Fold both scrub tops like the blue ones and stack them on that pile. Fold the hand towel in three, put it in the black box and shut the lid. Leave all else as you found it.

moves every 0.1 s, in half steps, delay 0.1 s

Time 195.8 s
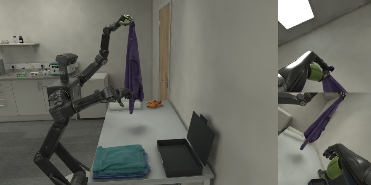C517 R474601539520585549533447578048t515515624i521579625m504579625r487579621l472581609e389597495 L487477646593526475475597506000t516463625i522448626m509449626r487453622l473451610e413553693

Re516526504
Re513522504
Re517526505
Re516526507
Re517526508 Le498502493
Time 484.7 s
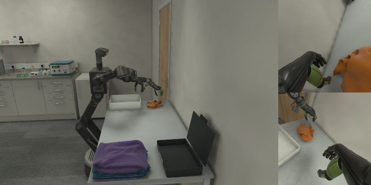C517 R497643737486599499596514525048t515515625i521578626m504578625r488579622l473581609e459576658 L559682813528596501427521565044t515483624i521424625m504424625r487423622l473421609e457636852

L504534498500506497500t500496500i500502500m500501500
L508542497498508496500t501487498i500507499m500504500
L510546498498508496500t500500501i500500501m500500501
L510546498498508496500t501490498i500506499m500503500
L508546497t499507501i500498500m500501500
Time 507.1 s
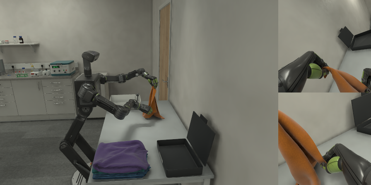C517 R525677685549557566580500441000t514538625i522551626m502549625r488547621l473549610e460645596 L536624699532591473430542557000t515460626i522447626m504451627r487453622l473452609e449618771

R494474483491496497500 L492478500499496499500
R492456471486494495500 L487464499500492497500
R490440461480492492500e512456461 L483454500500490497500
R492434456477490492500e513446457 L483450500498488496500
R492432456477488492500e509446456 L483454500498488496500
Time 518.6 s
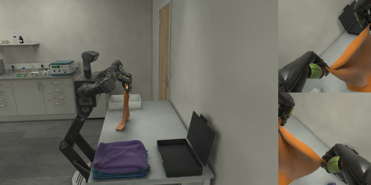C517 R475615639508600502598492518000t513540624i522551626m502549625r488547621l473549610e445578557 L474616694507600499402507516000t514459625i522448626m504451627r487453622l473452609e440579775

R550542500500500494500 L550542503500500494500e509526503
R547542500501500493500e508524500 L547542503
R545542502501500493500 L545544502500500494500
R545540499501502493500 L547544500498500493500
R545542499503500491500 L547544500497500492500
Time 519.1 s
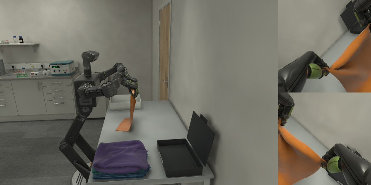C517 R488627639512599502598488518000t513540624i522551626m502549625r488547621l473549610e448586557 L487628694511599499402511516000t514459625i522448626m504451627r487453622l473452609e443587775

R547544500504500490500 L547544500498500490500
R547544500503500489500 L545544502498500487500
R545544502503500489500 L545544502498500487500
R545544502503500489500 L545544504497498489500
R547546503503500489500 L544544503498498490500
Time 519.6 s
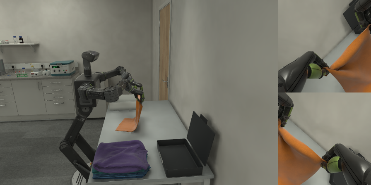C517 R500638640519598504596480518000t513540624i522551626m502549625r488547621l473549610e451595557 L499639694519598497403519516000t514459625i522448626m504451627r487453622l473452609e446596775

R545546502503500489500e510528510 L542542502498500490500e508526494
R542544502503500489500 L541544500497500489500e507528496
R542544499503500489500 L541544500498500487500e508530494
R542544499501500490500 L541544500500500489500
R545546499501500490500 L544546500498500490500
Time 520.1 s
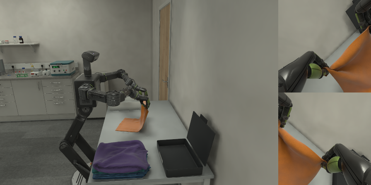C517 R514653640529596506594471518000t513540624i522551626m502549625r488547621l473549610e453603559 L513653694528596496406529516000t514459625i522448626m504451627r487453622l473452609e448604773

R545546499503500489500 L544546500497500489500
R545548499503502489500 L542548502497500489500
R544548500503502489500 L541548503497500489500
R541548500503500489500e507534515 L540548502498500490500
R538548498504500490500e508534518 L541548500498498490500
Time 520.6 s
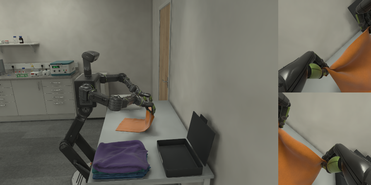C517 R527666640537592507591462517000t513540624i522552626m502549625r488547621l473549610e455613562 L525666695536593494408537516000t514459625i522448626m504451627r487453622l473452609e450614770

R538546498504500490500e506534517 L541548500498498487500
R541546497503500489500 L541550500497500489500
R544546500503500489500 L541550503498500490500e508538474
R544546503501500490500 L543550504498500490500e509538470
R547544503501502490500 L545546504498500490500e508540469
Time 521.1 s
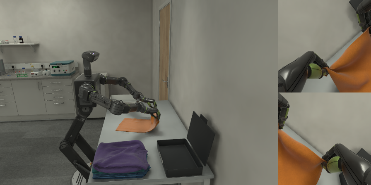C517 R538679640545589509587454516000t513540624i522552626m502549625r488547621l473549610e457623567 L536680695544589493412545515000t514459625i522448626m504451626r487453622l473452609e452625764

R548542502503502489500 L545546504498498490500e508542466
R550540500503500489500 L545542502498498490500e507544460
R548540499503500491500 L547542500498500490500e509542456
R550538500503500491500 L551540501498500490500e509540450
R550540500503500491500 L551542501498498490500e508542442
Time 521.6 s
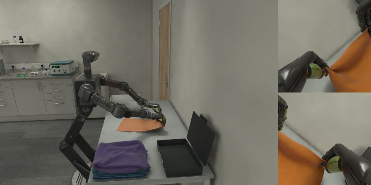C517 R550690640551585510584448516000t513540624i522552626m502549625r488547621l473549610e459633577 L548692695550586492415551515000t514459625i522448626m504451626r487453622l473452609e454635755

R550538500503502491500 L551540501497498492500
R547536500503502491500 L547534500497500492500
R537530499501500493500 L538526500498500493500
R525520499 L527520501
R511506500 L513508501500498497500
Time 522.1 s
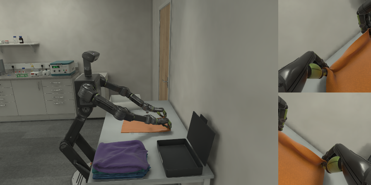C517 R564702641557582511580442515000t513540624i522551626m502550625r488547621l473549610e460644591 L562703695556582490419557514000t514459625i522448626m504451626r487453622l473452609e455645740

hold
hold
hold
hold
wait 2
R499496501
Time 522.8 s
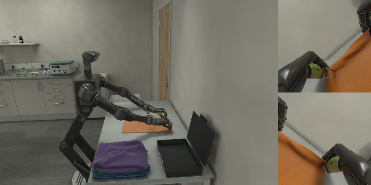C517 R565703641557581511580442515000t513540624i522551626m502550625r488547621l473549610e460645594 L563704695557582491419558513000t514459625i522448626m504451626r487453622l473452609e455647736

hold
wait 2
Lt505464481i497519491m501509494r500497500l499497501
Lt503488493i499500499m500494498r500489501l497488502
Lt501514499i499485500m500482500r500480501l498478501
Lt500522500i499480500m499480500r500479501l499477500
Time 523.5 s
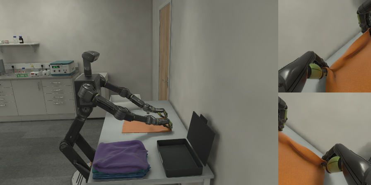C517 R565703641557581511580442515000t513540624i522551626m502550625r488547621l473549610e460645594 L563704695557582491419558513000t515459624i522445626m505447625r487447622l471445611e455647736

Lt500526500i499480499m500482499r501486499l502483499
Lt500515500m500488499r500491499
L497496500t500505500i500496499m500494500r500494499l502496499
hold
Li500501500
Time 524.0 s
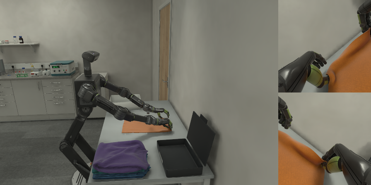C517 R565702641557581511580442515000t513540624i522551626m502550625r488547621l473549610e460645594 L563704695557582491419558513041t515481624i521425625m504425625r487426622l473424610e455647736

R497496500 Lt500501500m500501500
hold
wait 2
L502494504500498506500
L504488507500494511500
L506474508500492517500
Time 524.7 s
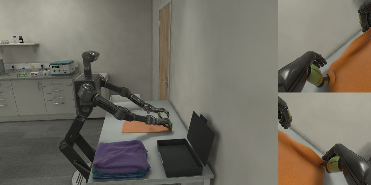C517 R565702641557581511580442515000t513540624i522551626m502550625r488547621l473549610e460645594 L564704696555583492418555512041t515481624i521425625m504426626r487425622l473423609e456646736

L500464508502494521500
L495456509502496518500t500499500
L490456507502496513500
L489454503502496510500
L489456500502498510500e513448510
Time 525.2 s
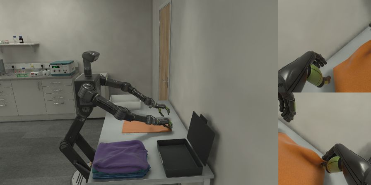C517 R565702641557581511580442515000t513540624i522551626m502550625r488547621l473549610e460645594 L563695698542590495410543509040t515481624i521425625m504426626r487425622l473423609e461633741

L490462499500498508500
L490472499500500506500
L493486499
hold
hold
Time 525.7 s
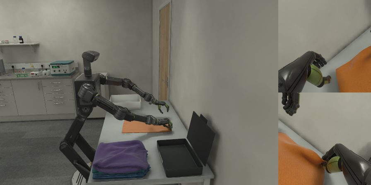C517 R565702641557581511580442515000t513540624i522551626m502550625r488547621l473549610e460645594 L562688698538593496408538508040t515481624i521425625m504426626r487425622l473423609e463623744

hold
hold
hold
L496498499
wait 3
R494496500 L494498500
R490496499 L490498502 B503500500
R484496499 L486498500 B506501499
R483498500 L483498500500498500500 B508501499
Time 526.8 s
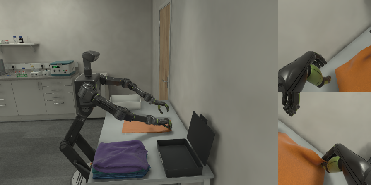C517 R565702641557581511580442515000t513540624i522551626m502550625r488547621l473549610e460645593 L561688698538593496408538508040t515481624i521425625m504426626r487425622l473423609e463623744

R480500501 L477500501 B510501499
R475498501 L472498501 B513501499
R470496499 L470496499 B514501499
R469496501e494498478 L469498501 B515501499
R470496499e495496479 L467498499 B515502498
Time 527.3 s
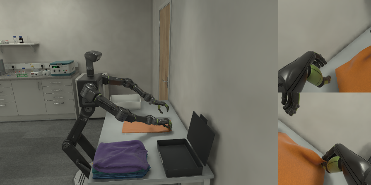C517 R565702641557581511580442515000t513540624i522551626m502550625r488547621l473549610e463645588 L561688698538592496408538508040t515481624i521425625m504426626r487425622l473423609e467624750

R470496499e495498482 L470498499 B514502498
R472498501 L472498501 B513501499
R476498499501498499500 L475496501 B511501499
R482498499 L477496498e499498504 B509501499
R484496499 L484498499e501494501 B507501499
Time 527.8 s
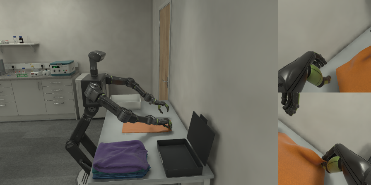C517 R565702641557581511580442514000t513540624i522551626m502550625r488547621l473549610e468645583 L561688698538593496408538508040t515481624i521425625m504426626r487425622l473423609e472624756

L490498502500498500500 B504500500
R494498500
hold
hold
hold
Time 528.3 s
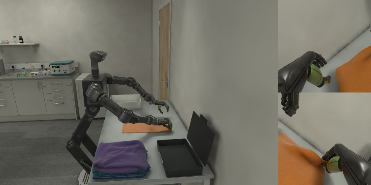C517 R565702641558581512580441514000t513540624i522551626m502550625r488547621l473549610e469645581 L561688698538593496408538507040t515481624i521425625m504426626r487425622l473423609e474624757

hold
hold
R497496500 L497496500
Re503504497 Le501504501
R499494499e504508493 Le503508503
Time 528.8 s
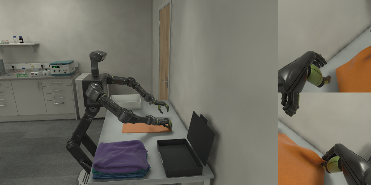C517 R565702641558581512580441514000t513540624i522551626m502550625r488547621l473549610e469645582 L561688698538593496408538508040t515481624i521425625m504426626r487425622l473423609e474623756

Re505512491 Le502512504
Re507512490 Le502512504
Re507514490 Le502514504
Re507516490 L499496501e502514504
Re505516489 Le502514504
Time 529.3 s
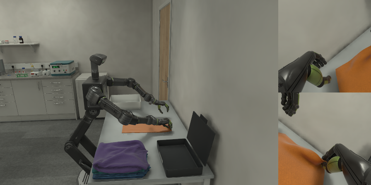C517 R565702641558581512580441514000t513540624i522551626m502550625r488547621l473549610e470648578 L561688698538593496408538508040t515481624i521425625m504426626r487425622l473423609e474626758

Re505518489 Le502516504
Re507518490 Le502518504
Re507516490 Le500518503
R497498500e505516491 Le500516503
Re504514496 L497498500e501514501
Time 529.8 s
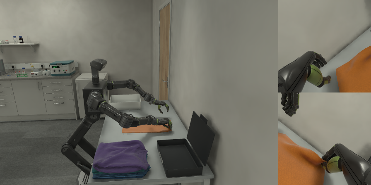C517 R565702641558581512580441514000t513540624i522551626m502550625r488547621l473549610e472653575 L561688698538593496408538508040t515481624i521425625m504426626r487425622l473423609e474631760

Re503510497 Le500512500
Re504508498 Le501508499
R499500499
hold
hold
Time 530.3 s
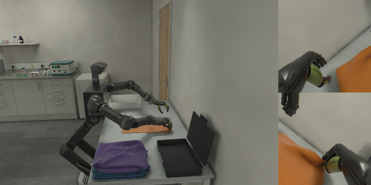C517 R565702641558581512580441514000t513540624i522551626m502550625r488547621l473549610e472655573 L561688698538593496408538508040t515481624i521425625m504426626r487425622l473423609e474633761

L499500499
hold
hold
hold
L507504496500500506500i500501500m500501500r500503500l500503500
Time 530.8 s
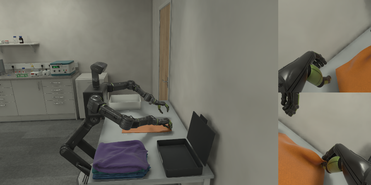C517 R565702641558581512580441514000t513540624i522551626m502550625r488547621l473549610e472655573 L561688698538593496408538508040t515481624i521425625m504426626r487425622l473423609e474633761

L518510487502500513500t501491499i500505499m500503499
L528520479502502518500t500497500i500503500m500503500
L530528477503502523500t501489498i500506499m500503499
L530534477505502527500t499502500i500499500m500499500
L529536478504502528500i500499500m499500500
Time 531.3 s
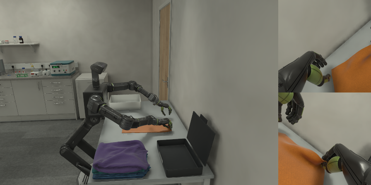C517 R565702641558581512580441514000t513540624i522551626m502550625r488547621l473549610e472655573 L566693694525597497404525509031t516475624i521429625m504429625r487428622l473426609e479632751

L525540482502502524500m500500501
L519542485501500520500
L511538491502500516500
L504526496502500510500
L500512500500500506500
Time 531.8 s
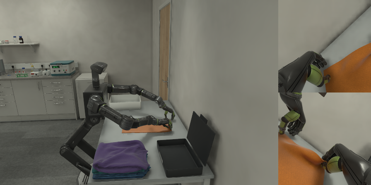C517 R565702641558581512580441514000t513540624i522551626m502550625r488547621l473549610e472655573 L572705689502600500401502510034t515477624i521428625m504429626r487428622l473426609e483638733

hold
hold
hold
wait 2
L499496501
hold
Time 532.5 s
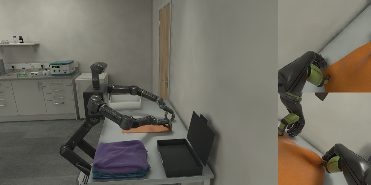C517 R565702641558581512580441514000t513540624i522551626m502550625r488547621l473549610e472655573 L573706689501600500401501510034t515477624i521428625m504429626r487428622l473426609e483640731

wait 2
L497500500
L497502500
L496504502
L497504503
L497504503
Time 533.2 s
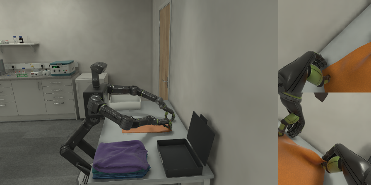C517 R565702641558581512580441514000t513540624i522551626m502550625r488547621l473549610e472655573 L573707689501600500401501510034t515477624i521428625m504429626r487428622l473426609e483640730

L497504500
L497506500t500500501
hold
L496506502t501500501
hold
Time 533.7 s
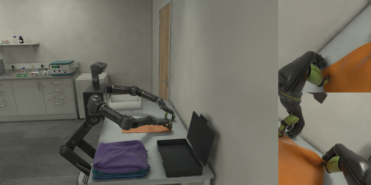C517 R565702641558581512580441514000t513540624i522551626m502550625r488547621l473549610e472655573 L573707689501600499401501510034t514478625i521428625m504429626r487428622l473426609e483641730

hold
Lt501494500i500504501m500506500r500505500l500504500
hold
R499498501 Li500505500m500506500r500505500l500504500
Lt501494500i500507500m500506500r500505500l500505500
Lt501494500i500507500m500506500r500505500l500505500
L497506503i500506500m500506500r500505500l500505500
